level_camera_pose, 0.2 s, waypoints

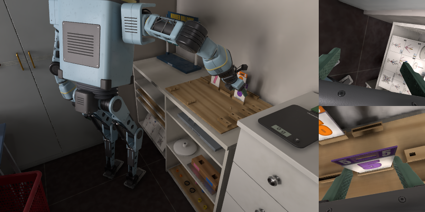R 426 577 1017, 56 77 31, 48 0 -88, 74. L -533 994 1411, 45 80 39, 72 -58 37, 110. Base. Camera 1435, -1 55 84, 100 3 0
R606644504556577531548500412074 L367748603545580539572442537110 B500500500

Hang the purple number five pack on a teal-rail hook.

R606641504556577531548500412064
